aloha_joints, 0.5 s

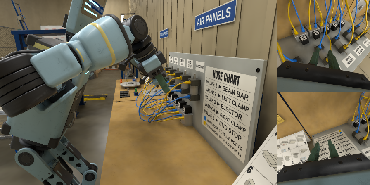R joints 149 78 -98 119 -85 80 -134, 475 -364 335, 50 15 -85, 1 98 18, 28. L joints 142 -5 -118 84 -106 95 -114, 587 34 260, 63 53 -57, 2 72 70, 28. Torso joints 421. Base. Camera 332 -914 466, 10 96 -26, 99 -11 -3
[2.472, -0.088, -2.056, 1.473, -1.853, 1.665, -1.981, 0.25, 2.608, 1.368, -1.711, 2.079, -1.482, 1.398, -2.347, 0.26, 0.421, 0.000, 0.000, 0.000]

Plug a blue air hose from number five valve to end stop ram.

[2.606, 0.076, -1.858, 1.866, -1.698, 1.752, -1.697, 0.25, 2.608, 1.367, -1.711, 2.079, -1.483, 1.398, -2.346, 0.26, 0.421, 0.000, 0.000, 0.000]
